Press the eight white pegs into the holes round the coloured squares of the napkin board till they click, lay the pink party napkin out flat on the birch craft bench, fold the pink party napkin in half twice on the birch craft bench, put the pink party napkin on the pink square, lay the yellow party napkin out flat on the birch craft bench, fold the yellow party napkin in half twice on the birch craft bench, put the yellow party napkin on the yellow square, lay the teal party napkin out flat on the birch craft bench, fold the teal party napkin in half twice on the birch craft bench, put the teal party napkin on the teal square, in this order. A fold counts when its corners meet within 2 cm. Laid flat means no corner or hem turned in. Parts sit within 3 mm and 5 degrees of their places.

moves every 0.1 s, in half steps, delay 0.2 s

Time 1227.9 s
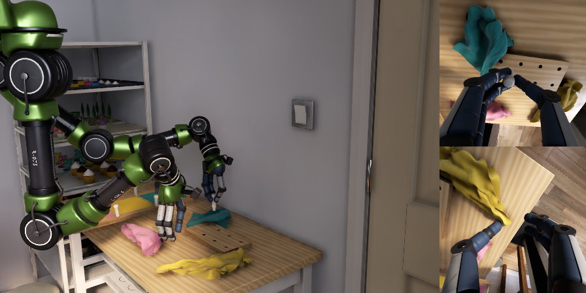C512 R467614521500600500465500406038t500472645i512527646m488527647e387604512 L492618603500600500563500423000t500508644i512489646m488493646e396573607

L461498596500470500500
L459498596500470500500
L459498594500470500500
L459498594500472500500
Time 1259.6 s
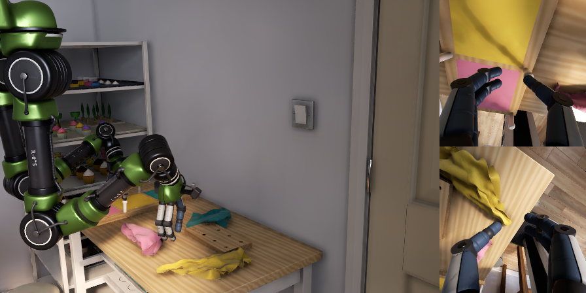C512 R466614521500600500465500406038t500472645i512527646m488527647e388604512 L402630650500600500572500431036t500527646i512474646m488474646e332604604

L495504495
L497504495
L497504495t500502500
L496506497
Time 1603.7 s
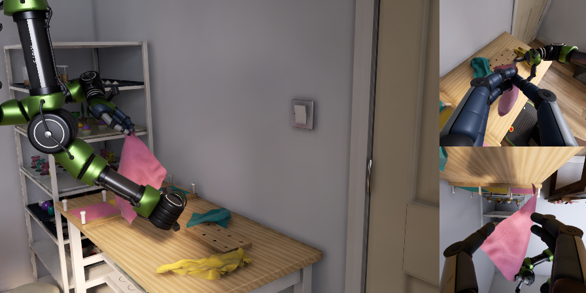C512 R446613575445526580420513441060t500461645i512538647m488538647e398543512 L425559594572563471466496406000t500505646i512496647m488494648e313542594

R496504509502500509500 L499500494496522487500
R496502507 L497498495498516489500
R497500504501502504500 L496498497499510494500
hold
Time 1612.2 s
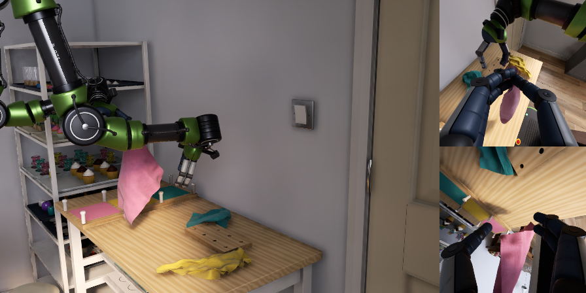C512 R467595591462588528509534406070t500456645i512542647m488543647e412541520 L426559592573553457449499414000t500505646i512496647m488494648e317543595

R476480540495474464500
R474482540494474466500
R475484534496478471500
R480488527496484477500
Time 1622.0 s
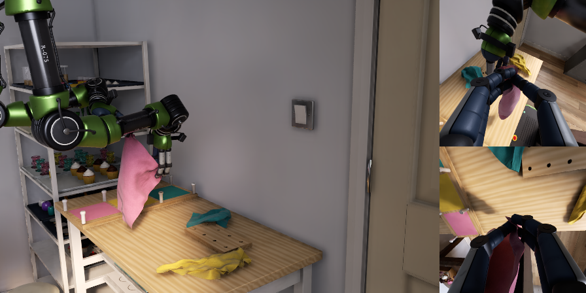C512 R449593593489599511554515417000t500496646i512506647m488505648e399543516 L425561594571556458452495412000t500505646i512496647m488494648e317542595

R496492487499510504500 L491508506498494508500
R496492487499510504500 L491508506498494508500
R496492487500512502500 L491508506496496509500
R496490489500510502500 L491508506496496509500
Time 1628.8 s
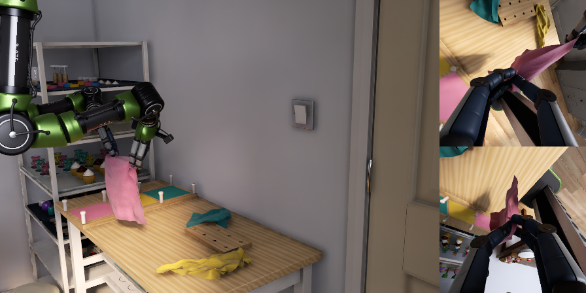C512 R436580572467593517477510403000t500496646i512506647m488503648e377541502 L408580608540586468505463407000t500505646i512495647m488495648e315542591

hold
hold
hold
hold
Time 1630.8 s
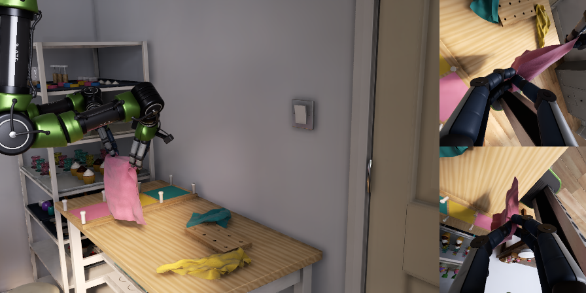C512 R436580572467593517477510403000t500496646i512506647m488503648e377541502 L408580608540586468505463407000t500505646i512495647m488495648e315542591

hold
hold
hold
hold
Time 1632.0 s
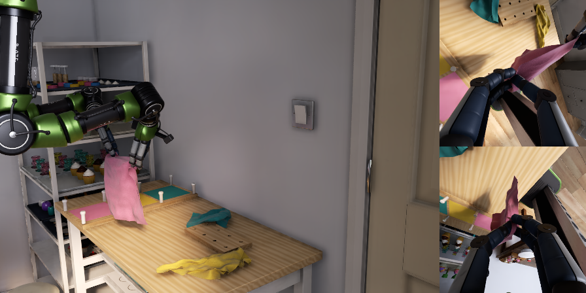C512 R436580572467593517477510403000t500496646i512506647m488503648e377541502 L408580608540586468505463407000t500505646i512495647m488495648e315542591

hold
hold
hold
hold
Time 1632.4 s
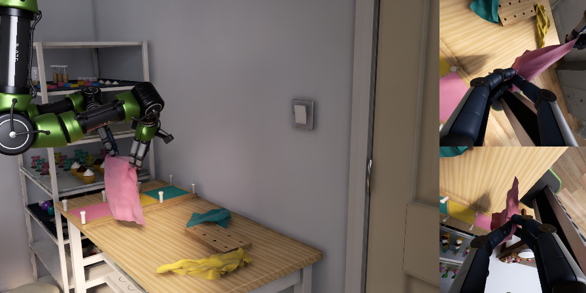C512 R436580572467593517477510403000t500496646i512506647m488503648e377541502 L408580608540586468505463407000t500505646i512495647m488495648e315542591

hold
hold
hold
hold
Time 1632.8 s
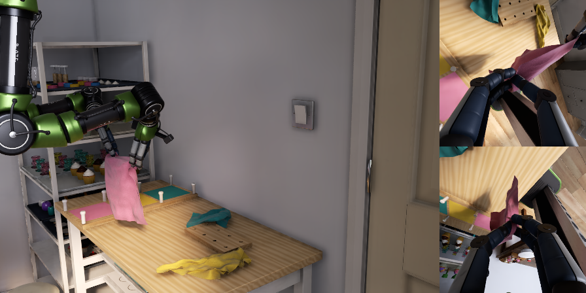C512 R436580572467593517477510403000t500496646i512506647m488503648e377541502 L408580608540586468505463407000t500505646i512495647m488495648e315542591

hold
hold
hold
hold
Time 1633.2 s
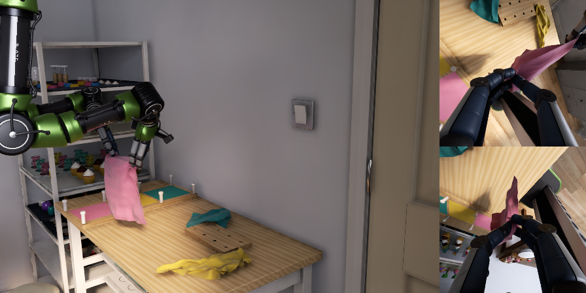C512 R436580572467593517477510403000t500496646i512506647m488503648e377541502 L408580608540586468505463407000t500505646i512495647m488495648e315542591

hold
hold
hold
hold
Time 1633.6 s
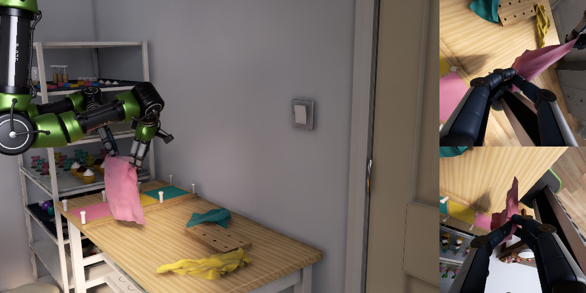C512 R436580572467593517477510403000t500496646i512506647m488503648e377541502 L408580608540586468505463407000t500505646i512495647m488495648e315542591

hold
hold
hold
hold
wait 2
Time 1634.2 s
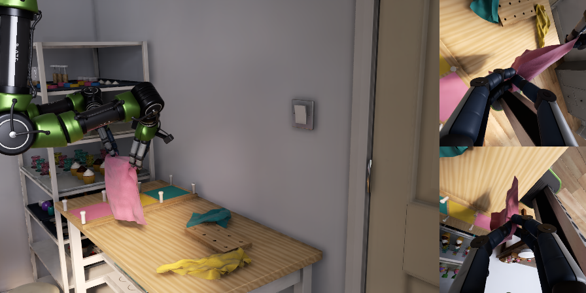C512 R436580572467593517477510403000t500496646i512506647m488503648e377541502 L408580608540586468505463407000t500505646i512495647m488495648e315542591

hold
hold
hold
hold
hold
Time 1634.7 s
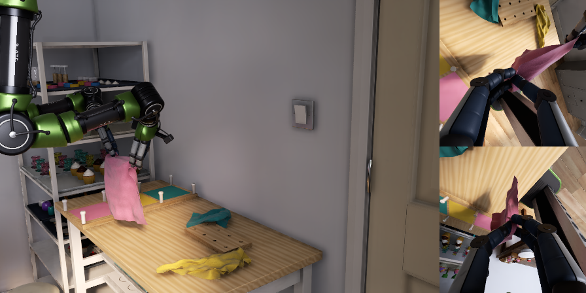C512 R436580572467593517477510403000t500496646i512506647m488503648e377541502 L408580608540586468505463407000t500505646i512495647m488495648e315542591

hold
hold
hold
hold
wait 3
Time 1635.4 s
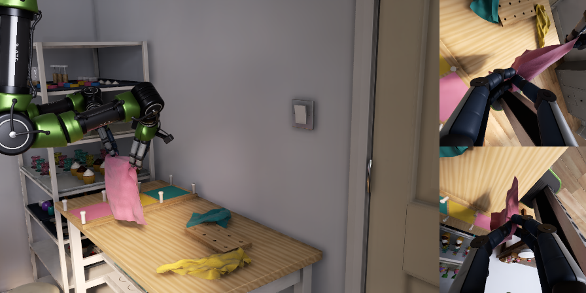C512 R436580572467593517477510403000t500496646i512506647m488503648e377541502 L408580608540586468505463407000t500505646i512495647m488495648e315542591

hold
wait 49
R497500495 L494500499500496500500
R495500495500498502500 L493500496499492504500
R491500494 L489502494499486506500
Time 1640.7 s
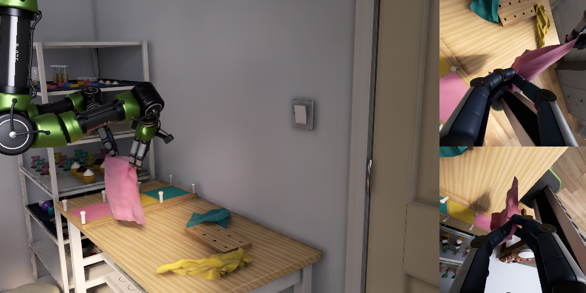C512 R436580572467593517477510403000t500496646i512506647m488503648e377541502 L408580608540586468505463407000t500505646i512495647m488495648e315542591

R489502492502498502500 L487502491498484508500
R485502491502498502500 L487502491496480507500
R485502491 L485502491496480507500
R485502491500498502500 L485502493496480507500
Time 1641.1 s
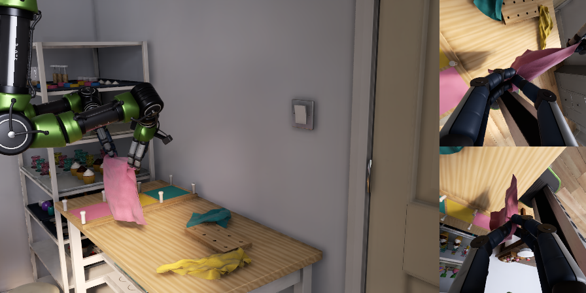C512 R435580571466593517478510403000t500496646i512506647m488503648e376541501 L407580607540587470513463408000t500505646i512495647m488495648e313542590

R487500491499496504500 L485502493496480507500
R487500491 L485502493496480509500
R488500489 L485502493496480507500
R488500489500498502500 L485502493496480507500
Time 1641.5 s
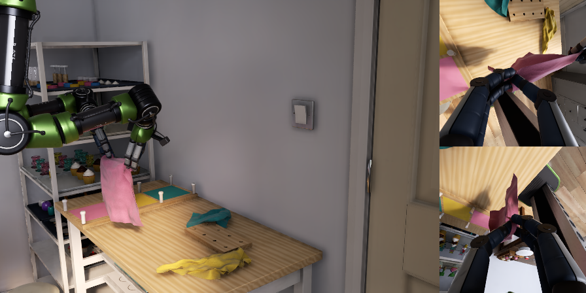C512 R432581570465592516479509403000t500496646i512506647m488503648e375541501 L405581606539588473525461411000t500506646i512495647m488495648e309541587

R488500489500498502500 L485502491496480507500
R487500491501496504500 L485502491498480510500
R487500491 L485500491498480510500
R487502491 L487500493496480509500
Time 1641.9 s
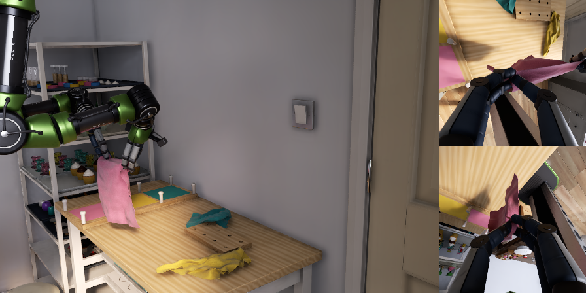C512 R431581568463592515480508402000t500496646i512506647m488503648e373540500 L403581605538589475537461416000t500506646i512495647m488495648e305539584

R487502491500498502500 L487502493496480507500
R488502489499496504500 L487504491496480507500
R488500489 L487504491496480507500
R488500489 L487504491496480507500
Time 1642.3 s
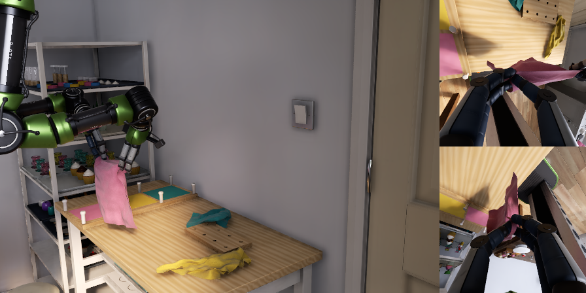C512 R428581567461591515481508402000t500496646i512506647m488503648e372540500 L401581604536590477549461422000t500506646i512495647m488495648e301538582

R487500491500498502500 L487504491498480508500
R489500492500498502500 L485504491498480510500
R489502492502498502500 L485502493498482508500
R491502492502498502500 L487502495496486507500
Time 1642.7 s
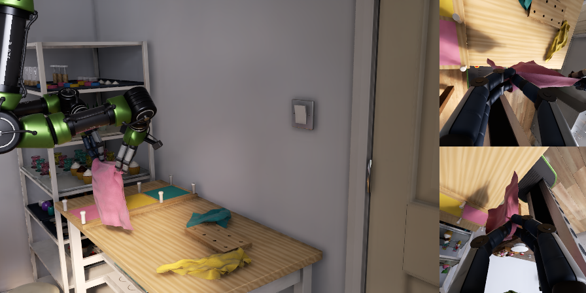C512 R426582566460590514483508402000t500496646i512506647m488503648e371540499 L399582602534592480559462429000t500506646i512495647m488495648e297536581

R493500495 L490500498497490504500
R497500495500498502500 L496500499500494502500
hold
R500498498
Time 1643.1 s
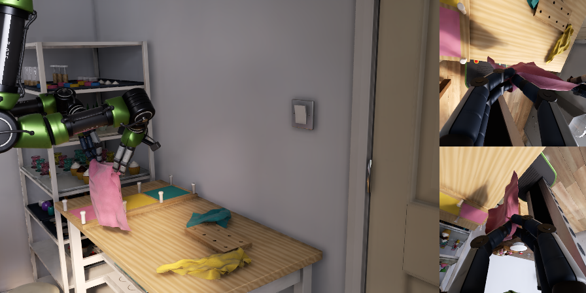C512 R425582565459590514484508402000t500496646i512506647m488503648e370539499 L397583601533593480566463434000t500506646i512495647m488495647e294535580

hold
hold
hold
hold
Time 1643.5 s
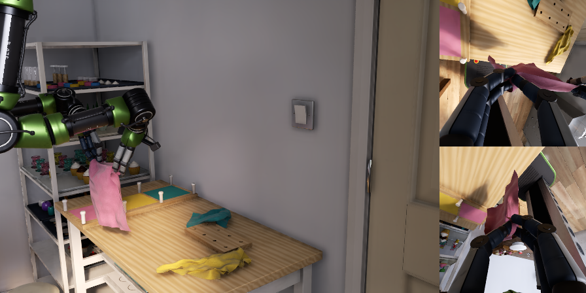C512 R425582565458590514484507402000t500496646i512506647m488503648e370539499 L397583601532593481566463435000t500506646i512495647m488495647e293535580

hold
hold
hold
hold
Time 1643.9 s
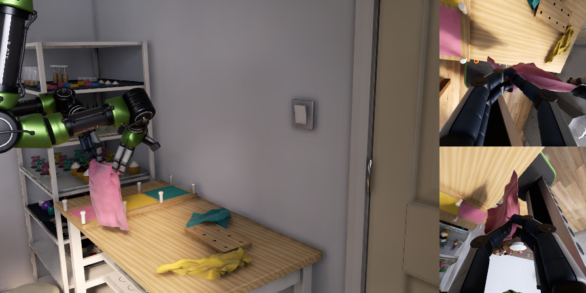C512 R425582565458590514484507402000t500496646i512506647m488503648e370539499 L397583601533593481566463435000t500506646i512495647m488495647e293535580

hold
hold
hold
hold
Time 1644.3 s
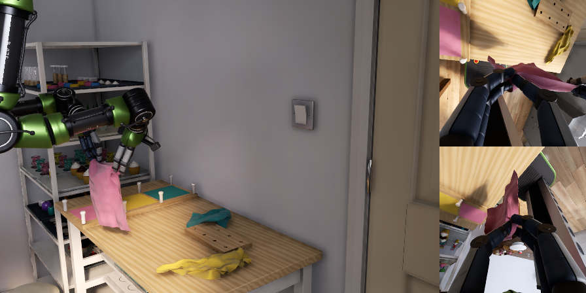C512 R425582565458590514484507402000t500496646i512506647m488503648e370539499 L397583601533593481566463435000t500506646i512495647m488495647e293535580

hold
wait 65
R493504495 L491504494
R482510488 L482512488
R471518482 L469518480
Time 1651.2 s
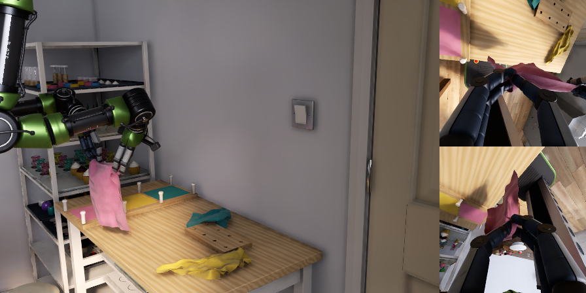C512 R425582565458590514484507402000t500496646i512506647m488503648e370539499 L397583601533593481566463435000t500506646i512495647m488495647e293535580

R462524476 L462524476
R460528476 L460528474500500502500
R462532478 L464532477
R467540481 L468538477
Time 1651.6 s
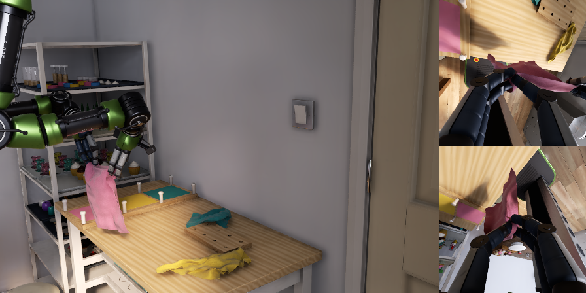C512 R421585562458590514484507402000t500496646i512506647m488503648e366538497 L394585599532593481566463435000t500506646i512495647m488495647e289533578

R474546485 L475546481
R484552491 L483552484
R491554494 L489554492
R496556497 L495556497
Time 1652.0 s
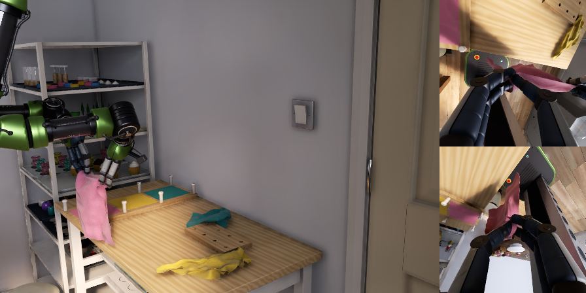C512 R415591559458590514484508402000t500496646i512506647m488503648e360535494 L388591595532593481567464435000t500506646i512495647m488495647e284530577

R498556498 L500556502
R500558500 L502558502
R500558500 L502558500
R500558500 L500558500
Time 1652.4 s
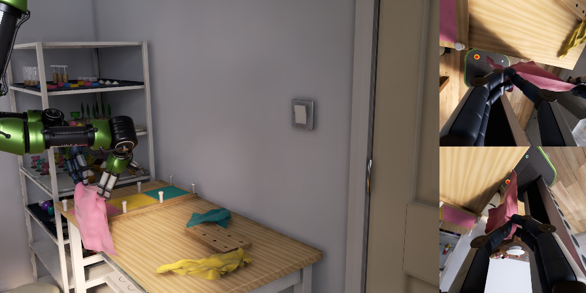C512 R414600558458590514484508402000t500496646i512506647m488503648e360535494 L387601594532593481567464435000t500506646i512495647m488495647e285530577

R502556498 L500556498
R502556500 L502556500
R502556500 L500556500
R500556502 L500554502
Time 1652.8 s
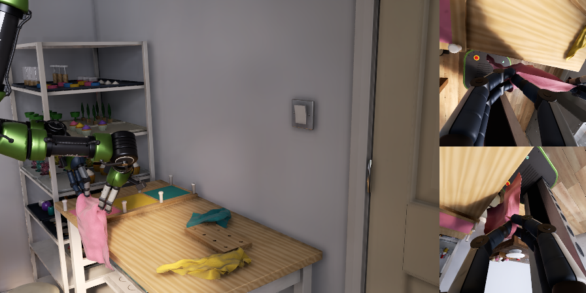C512 R414610558458590514484508402000t500496646i512506647m488503648e362536495 L387611594532593481567464435000t500506646i512495647m488495647e287532579

R500556502 L500554502
R500556502 L500554500
R500556500 L500554500
R500548498 L500548498
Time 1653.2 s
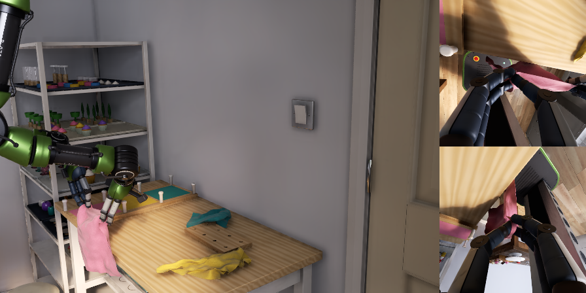C512 R414620559458590514484508402000t500496646i512506647m488503648e365538496 L387620594532593481567464435000t500506646i512495647m488495647e291534580

R500536498 L500538500
R500522500 L500522500
hold
hold
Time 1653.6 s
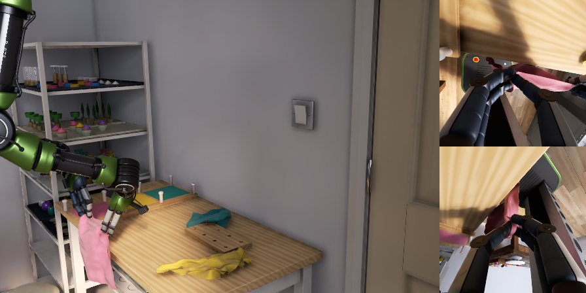C512 R414628559458590514484508402000t500496646i512506647m488503648e368539498 L387628594532593481567464435000t500506646i512495647m488495647e294536582

hold
hold
hold
L500500500
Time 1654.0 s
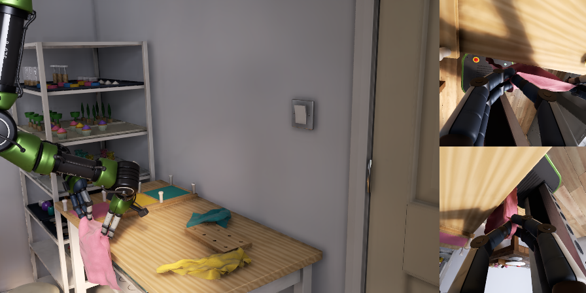C512 R414630559458590514484508402000t500496646i512506647m488503648e368539498 L387630594532593481567464435000t500506646i512495647m488495647e295536583

L502500500
hold
hold
hold
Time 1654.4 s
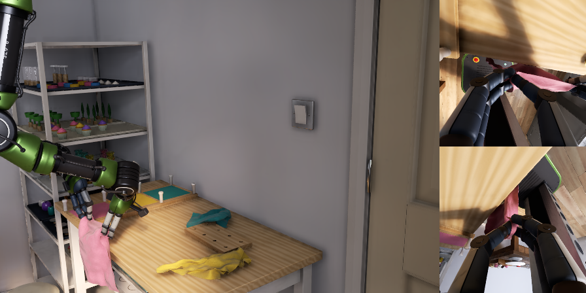C512 R414629559458590514484508402000t500496646i512506647m488503648e368539498 L387630594532593481567464435000t500506646i512495647m488495647e295536583

hold
hold
hold
hold
hold
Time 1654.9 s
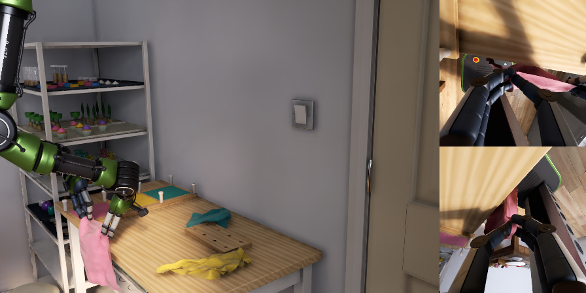C512 R414629559458590514484508402000t500496646i512506647m488503648e368539498 L387630594532593481567464435000t500506646i512495647m488495647e295536583

hold
hold
hold
hold
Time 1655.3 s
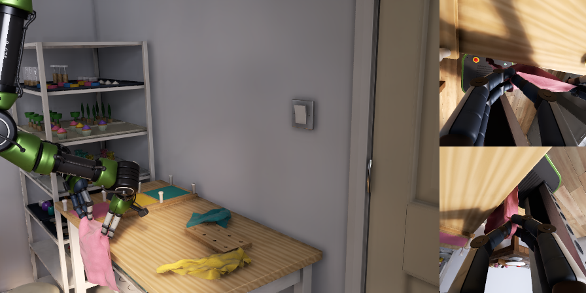C512 R414629559458590514484508402000t500496646i512506647m488503648e368539498 L388630594532593481567464435000t500506646i512495647m488495647e295536583

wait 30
R500498500 L500498500
Re494506499 Le496506497
Re491516496 Le491514494
Re487526493 Le485524491
Re485532493 Le484530491
Re483534493 Le484532491
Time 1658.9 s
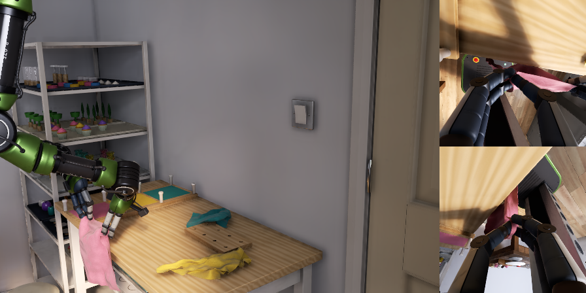C512 R414629559458590514484508402000t500496646i512506647m488503648e368540498 L388630594532593481567464435000t500506646i512495647m488495647e294537583

Re487532493 Le485530491
R500500500e489528496 L500500500e489524494
Re493518496 Le493516495
hold
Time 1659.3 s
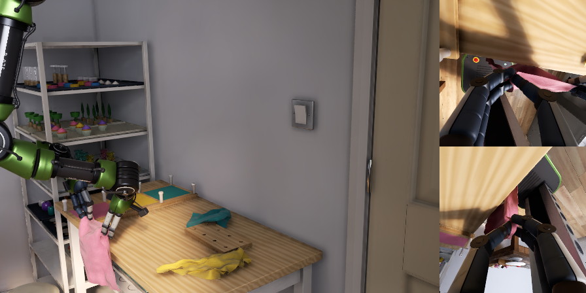C512 R414629559458590514484508402000t500496646i512506647m488503648e365545497 L388630594532593481567464435000t500506646i512495647m488495647e292542581

hold
hold
hold
hold
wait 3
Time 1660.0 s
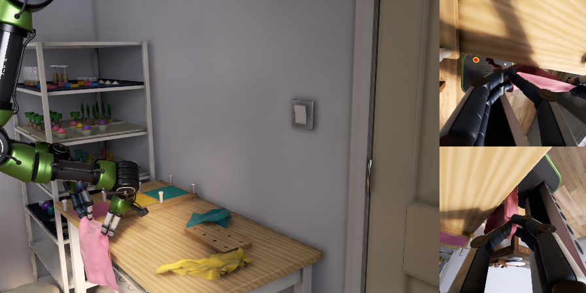C512 R414629559458590514484508402000t500496646i512506647m488503648e365548496 L388630594532593481567464435000t500506646i512495647m488495647e291544581

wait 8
R502502500 L500502500
R504508503 L504506503
R509516506 L509514508
R512524511 L514522513
R518530514 L519530516
R523530517 L523532519
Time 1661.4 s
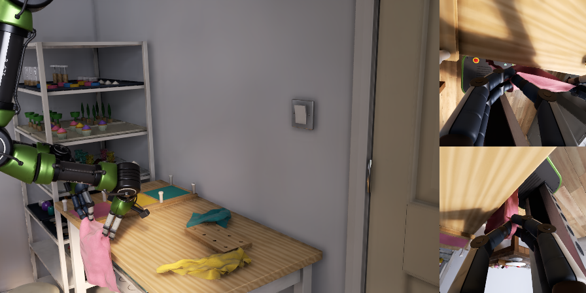C512 R415631559458590514484508402000t500496646i512506647m488503648e366548497 L388631595532593481567464435000t500506646i512495647m488495647e292544581

R525530519500502500500 L527532520
R528526522 L528526522
R530522522 L530522522
R534516525 L532516525500500498500
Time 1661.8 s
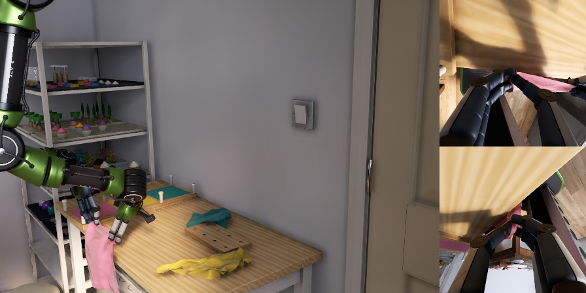C512 R419636562458590514484507402000t500496646i512506647m488503648e371550499 L392636598532593481567464435000t500506646i512495647m488495647e297547583

R536512525500500498500 L534514525
R536508525501502494500 L535510527502500500500
R535506527502504488500 L535508527503502505500
R534504525503504484500 L537504528505502505500
